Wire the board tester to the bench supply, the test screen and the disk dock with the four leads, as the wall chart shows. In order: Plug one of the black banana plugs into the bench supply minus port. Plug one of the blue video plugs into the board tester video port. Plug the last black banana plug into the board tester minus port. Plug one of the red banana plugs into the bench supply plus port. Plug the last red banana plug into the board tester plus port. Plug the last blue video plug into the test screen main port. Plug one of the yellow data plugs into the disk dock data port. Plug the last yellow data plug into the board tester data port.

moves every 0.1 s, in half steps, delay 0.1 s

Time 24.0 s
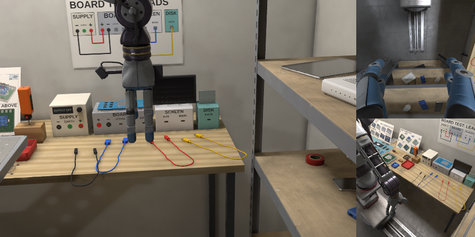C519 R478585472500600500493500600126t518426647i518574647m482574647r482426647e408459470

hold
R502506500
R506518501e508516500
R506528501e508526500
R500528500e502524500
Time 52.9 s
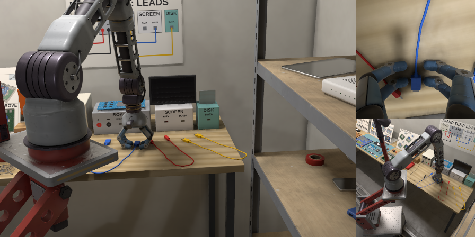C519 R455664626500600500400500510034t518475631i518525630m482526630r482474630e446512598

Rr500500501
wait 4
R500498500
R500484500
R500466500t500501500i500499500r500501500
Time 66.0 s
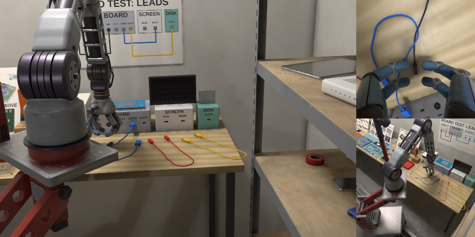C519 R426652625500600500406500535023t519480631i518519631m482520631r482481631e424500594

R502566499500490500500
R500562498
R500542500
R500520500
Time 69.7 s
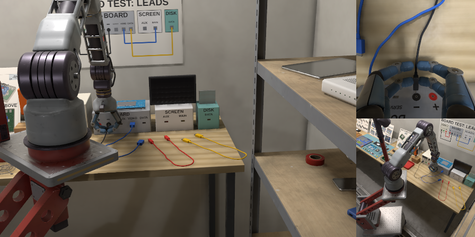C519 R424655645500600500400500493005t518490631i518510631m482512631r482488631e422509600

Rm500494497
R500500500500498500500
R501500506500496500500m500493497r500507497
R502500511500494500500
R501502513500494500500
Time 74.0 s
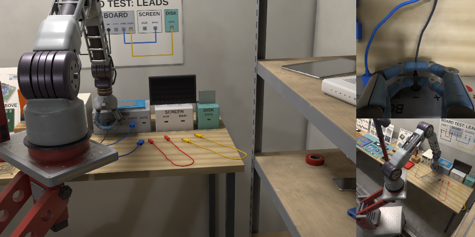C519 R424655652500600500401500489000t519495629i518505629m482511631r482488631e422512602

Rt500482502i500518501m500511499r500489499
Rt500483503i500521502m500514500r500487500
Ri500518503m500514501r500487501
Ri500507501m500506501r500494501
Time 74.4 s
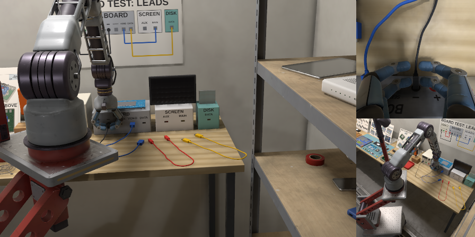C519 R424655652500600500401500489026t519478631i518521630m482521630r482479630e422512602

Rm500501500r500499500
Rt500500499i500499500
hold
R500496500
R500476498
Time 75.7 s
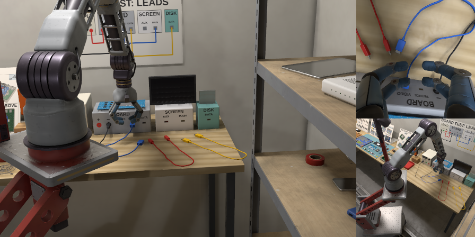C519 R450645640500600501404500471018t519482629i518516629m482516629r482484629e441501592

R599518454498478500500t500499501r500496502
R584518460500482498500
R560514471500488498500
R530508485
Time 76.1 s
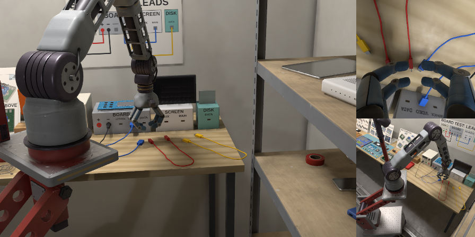C519 R469648632500600500409500457022t519481630i518519631m482519631r482481631e452503589

R512504495
hold
hold
R498514501
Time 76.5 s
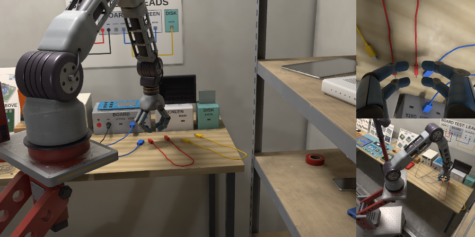C519 R472649630500600500410500456022t519481630i518519631m482519631r482481631e453503589

R495530503
R495554503500504500500
R495566503
R497562503
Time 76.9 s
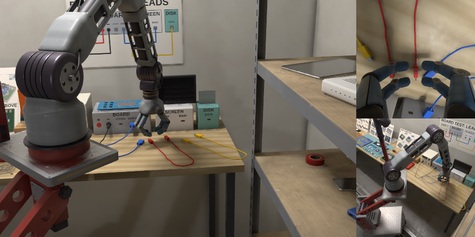C519 R471657631500600500409500458022t519481630i518519631m482519631r482481631e455511594

R500542502500502500500
R500520500
hold
Rt500505500i500496500m500498501r500503500
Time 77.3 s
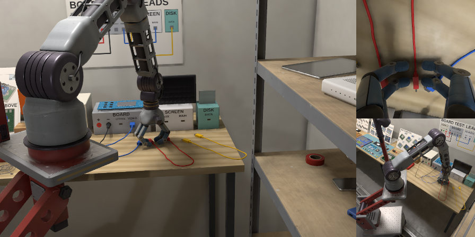C519 R471664631499600500409499459022t519481630i518519631m482518629r482481631e456515596

Rt500506500i500495500m500497501r500505500
Ri500495500r500505500
Rt500503500i500495500m500497501r500505500
Rt500502500i500495500m500497501r500505500
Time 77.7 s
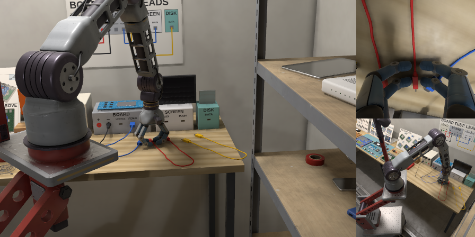C519 R471664631499600500409499458012t519486630i518514631m482516630r482485631e456515596

Rt500503500m500496501r500504500
hold
hold
Rm500495500
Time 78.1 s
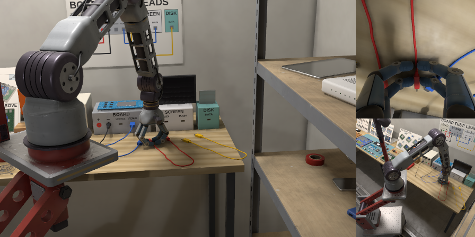C519 R470663631499600500409499458005t519489630i518510631m482515630r482489631e456515595

Rt500501499i500495498m500496498r500505498
Rt500505497i500490494m500490495r500511494
Rt500508494i500485490m500485491r500516490
Rt500506496i500490493m500486493r500513491
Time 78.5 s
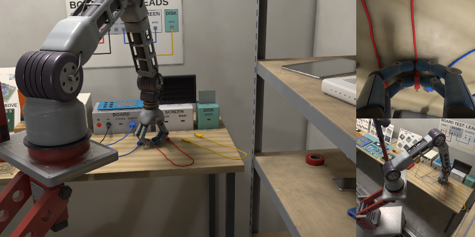C519 R471663631499600500409499458000t519492629i518505628m482514629r482491630e456515595

Rt500498502i500506503m500495501r500499500
Rm500494502r500498501
hold
R502508500m500493501
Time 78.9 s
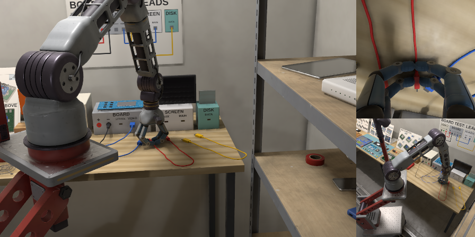C519 R470663631499600500409499458002t519491630i518508630m482514631r482489631e456514595

Rm500493501
Rm500493500r500502499
hold
Rr500504498
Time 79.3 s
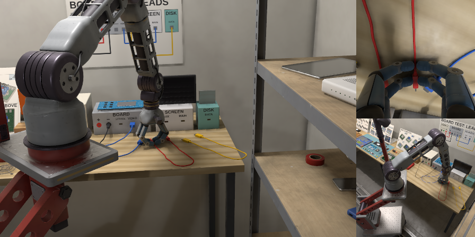C519 R471663631499600500409499458004t519490630i518510630m482510632r482487632e456514595

hold
R500504502r500505498
R498492501m500495499r500506498
R496472501r500506497
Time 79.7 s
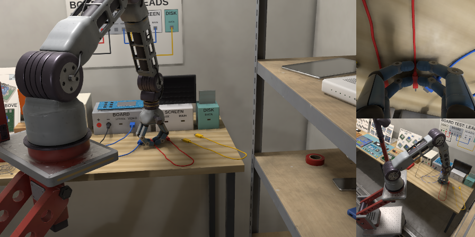C519 R471663631499600500409499458004t519490630i518510630m482510632r482487632e456514595

R491442502500502498500m500495497
R485420503500506498500r500506496
R472412504500510500500r500507496
R453422507500512500500m500494496
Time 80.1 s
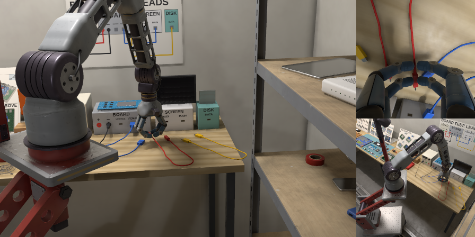C519 R468651631500600501408500461004t519490630i518510630m482511633r482488631e450502590

R424452509498514500500m500494495
R401482509498514500500r500507497
R391498509500514502500m500494495
R389498508500514502500m500493495r500508497
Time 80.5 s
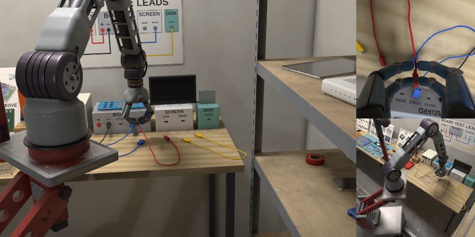C519 R452642633501600500405501470004t519490630i518510630m482511632r482489631e438497589

R391498509500514502500
R391498509500514500500m500493494r500508496
R393500509500514500500m500492494
R393500509500514502500
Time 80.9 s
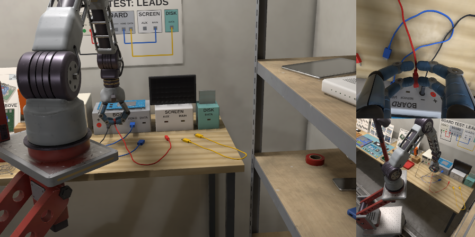C519 R429642634501600500402501480004t519490630i518510630m482512631r482489631e423496590

R393502507500514502500r500508495
R393506507500512500500
R396518512500510500500m500491495
R414532516501508502500r500509495
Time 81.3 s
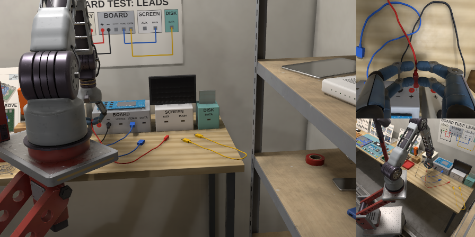C519 R407643636501600500401501489004t519490630i518510630m482512631r482489631e409498591

R443554521
R471560526500502502500m500490494
R487544528r500509494
R494520523
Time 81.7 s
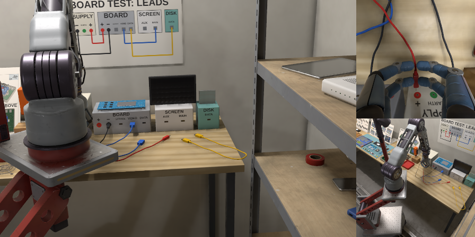C519 R396653640500600499400500492004t519490630i518510630m482512631r482489631e403507598

hold
Rm500489494r500510494
R500500500
hold
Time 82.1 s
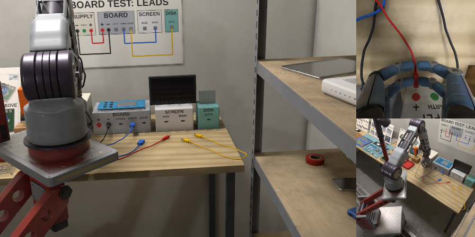C519 R396654643500600500400500492004t519490630i518510630m482512631r482489631e403509599

R501500504m500488494
R502498511502502499500
R500496516
R499498514m500488493r500511493
R500500510
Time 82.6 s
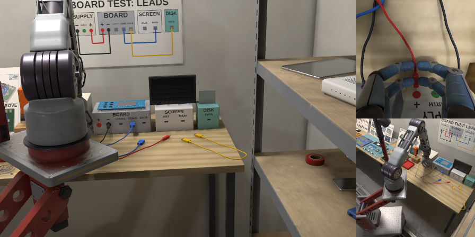C519 R396654645500600501400500493004t519490630i518510630m482511631r482489631e403509599

R500500508
R500500510m500487492
R499500512r500512493
R499500514
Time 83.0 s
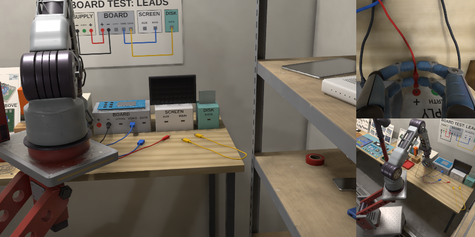C519 R396654646500600500400500493004t519490630i518510630m482511631r482489631e403510599

R499498514
R499498514t500502501i500498501m500494497r500505498
R499498512t500504500i500495500m500498498r500502499
R500500510t500504500i500495500m500499499r500501499
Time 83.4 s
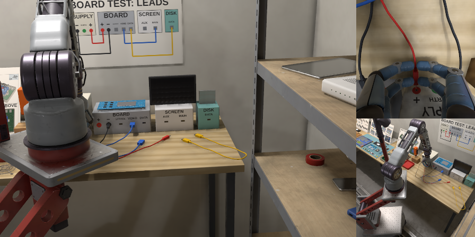C519 R395654648500600501400500493002t519491631i518509631m482511631r482489631e403511600

Rt500500499i500499499m500497498r500503498
Rt500504496i500493494m500490494r500510494
Rt500510492i500484488m500481488r500519488
Rt500515489i500478483m500474481r500526481
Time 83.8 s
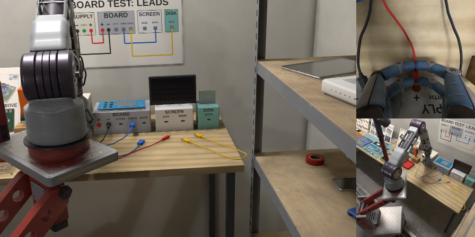C519 R395654649500600501400500493000t519494629i518506629m482511631r482489631e403511600

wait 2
R500500502
R499500504r500526480
R499500506
R500500508
R499500512
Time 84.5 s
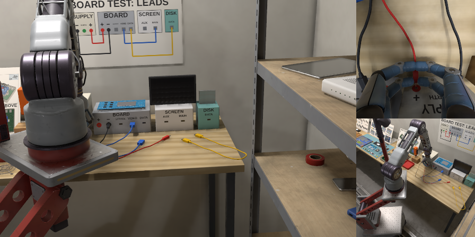C519 R395654649500600500400500493000t519495628i518505628m482511631r482489631e403511600

R498500516
R498500518
R498498516
R498500516
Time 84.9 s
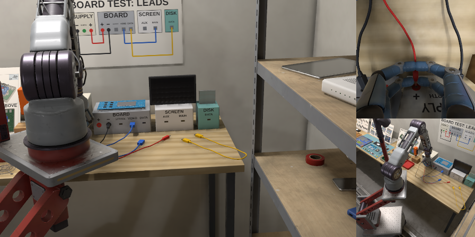C519 R395654651500600500400500493000t519495628i518505628m482511631r482489631e403512600

R498500516
R499500514
hold
hold
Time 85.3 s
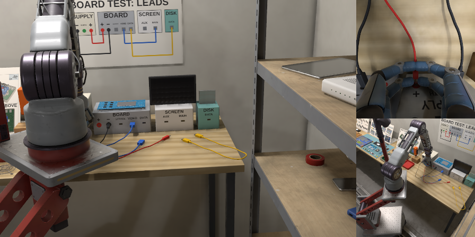C519 R395654652500600500400500493000t519495628i518505628m482511631r482489631e403512601

hold
hold
hold
hold
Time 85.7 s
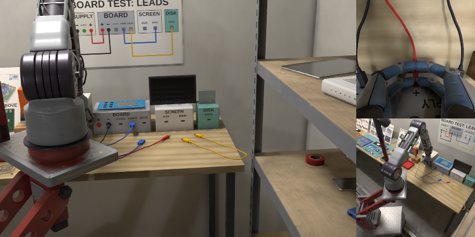C519 R395654652500600501400500493000t519495628i518505628m482511631r482489631e403512601

hold
hold
hold
hold
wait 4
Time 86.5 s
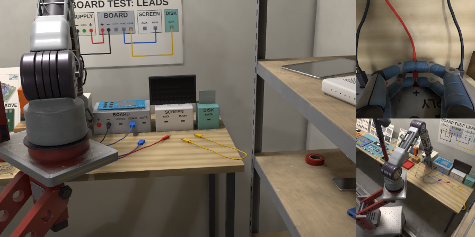C519 R395654652500600501400500493000t519495628i518505628m482510631r482489631e403512601

hold
Rt500514490i500478484m500480486r500520486
hold
hold
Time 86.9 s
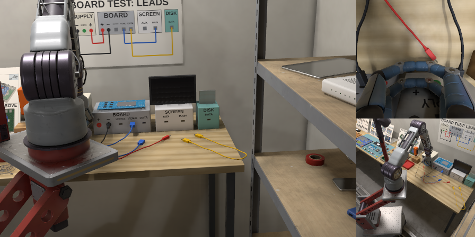C519 R395654653500600502400500493000t519495629i518505629m482504628r482494628e403512601

R500500490t499510493i500484488m500486490r500515489
R502498476t500498498i500498496m500500497r500502497
R499496469498490500500t500488502i500512501m500512502r500489502
R497496468498480500500t500486503i500515502m500515503r500486502
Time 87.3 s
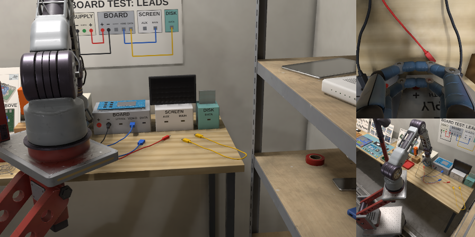C519 R395654649500600501400500491000t519491628i518506628m482507627r482493628e403510600

R494494472498470500500t500490502i500513503m500512503r500488503
R491496475498466500500
R491496479500466500500
R490496481500466500500
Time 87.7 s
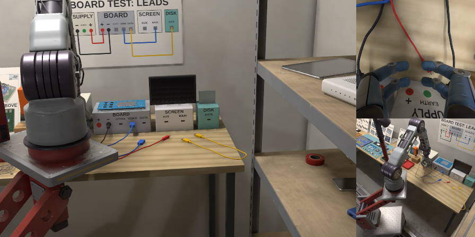C519 R394653644500600501405500469022t519481630i518519630m482519630r482481631e402508598

R491496479500466500500
R489496479500466500500
R490496481500468500500
R492496484498470500500
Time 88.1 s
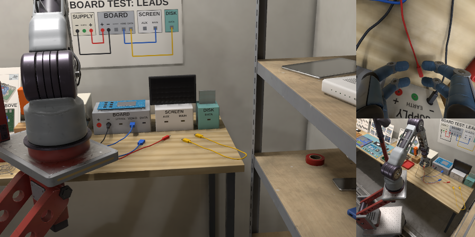C519 R392652639500600501415501447022t519481630i518519630m482519630r482481631e400505596

R495498488498478500500
hold
hold
hold
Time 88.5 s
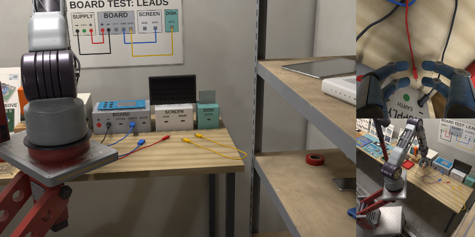C519 R391652638500600500421500439022t519481630i518519630m482519630r482481631e400505595

R499510504500496500500
R498524510500492500500
R497544514500486500500
R496556516500482502500
R498552510500486502500
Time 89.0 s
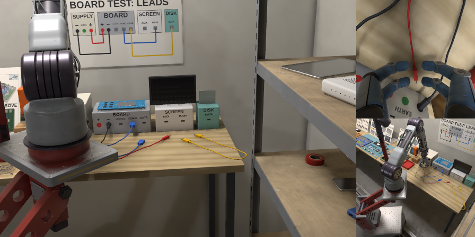C519 R391658640500600500425500433022t519481630i518519630m482519630r482481631e399512600

R501536504
R500518500
hold
hold
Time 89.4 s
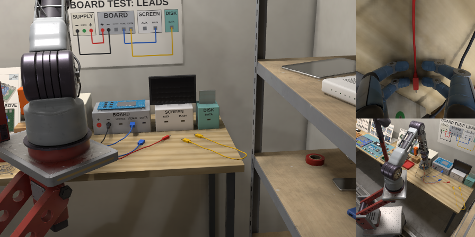C519 R390664641500600499428499430022t519481630i518519630m482519630r482481631e399516602

Rt500503500i500498500m500499500r500502500
Rt500506500i500495500m500495500r500505500
Rr500505500
Ri500495500m500495500r500505500
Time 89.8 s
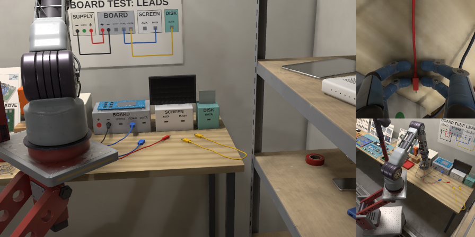C519 R390664641500600500428499430014t519486630i518516631m482516630r482484631e399516602

Rt500502500i500495500m500495500r500505500
Rt500502500m500495500r500504500
Rt500503500i500497500m500499500r500501500
Rt500502498i500495497m500495497r500506496
Rt500506495i500488492m500487492r500514491
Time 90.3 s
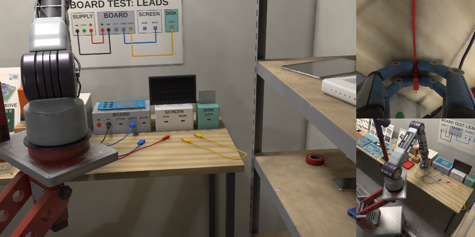C519 R390664641500600500428499430006t519489630i518511630m482513631r482487631e399516602

Rt500510493i500483488m500481487r500520487
Ri500486491m500480488r500520488
Rt499507497i500490495m500484492r500517491
hold
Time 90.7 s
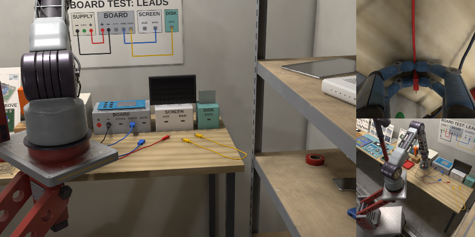C519 R390664641500600500428499430000t519491628i518506627m482512630r482488630e399516602

Rt500506497i500491495m500485492r500516492
Rt500504498i500492497m500487494r500514494
Rt500503498i500495498m500490495r500511495
Rt500502499i500497499m500491497r500509496
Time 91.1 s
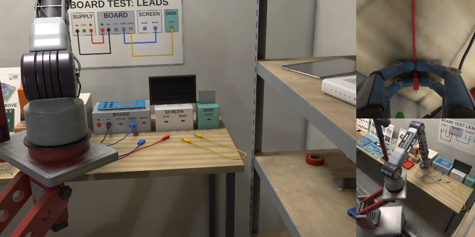C519 R390664641499600500428499430000t518491630i518506629m482511631r482489631e399516602

Rt500501499i500498499m500493497r500508497
Rt500501500i500499500m500494498r500507498
Rt501500500i500500501m500495498r500506498
R502496500500504498500t500499500r500505498
R502488500500510498500
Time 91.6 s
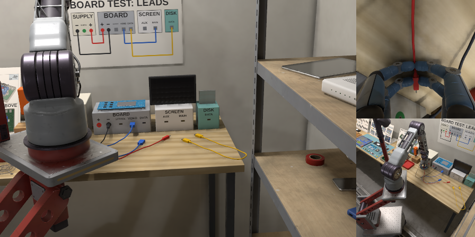C519 R390664641500600500428500431000t519491630i518506630m482512632r482488632e399515602

R502482500500518500500t500499501i500504501m500498499r500502499
R502480500500528500500r500502498
R502480500500534500500i500503500m500497498
R502478500500536500500m500496498r500504497
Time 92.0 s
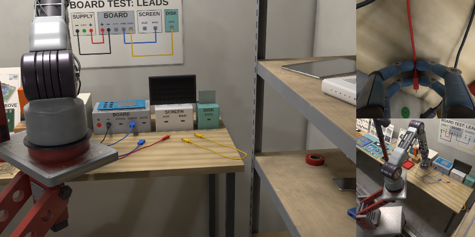C519 R391661641500600500418500442004t519490631i518510631m482512632r482488632e399512600

R504480501500536500500
R504480501500536500500m500496498
R506480501500536500500r500505497
R510482500500536500500m500495497
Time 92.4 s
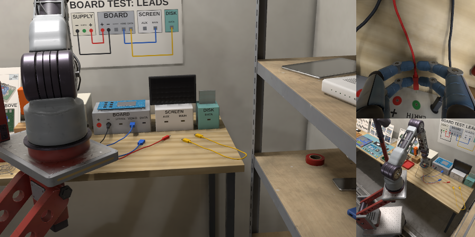C519 R391656641500600500406500465004t519490631i518510630m482512631r482488631e400509598

R514488501500536500500r500506497
R518496502500534500500m500494497
R517500506500526500500
R512502511r500507497
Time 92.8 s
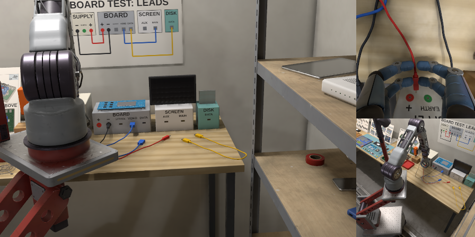C519 R395654641500600500401500489004t519490631i518510630m482512631r482488631e403508598

R506502510500504500500m500493497
R503502505
Rr500507497
Rr500508497
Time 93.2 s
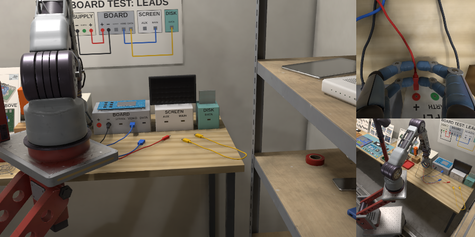C519 R396655643500600500400500493004t519490631i518510630m482512631r482488631e403509599

Rm500492497
R499500504r500508496
R500500510500502500500r500508496
R499500514m500491496
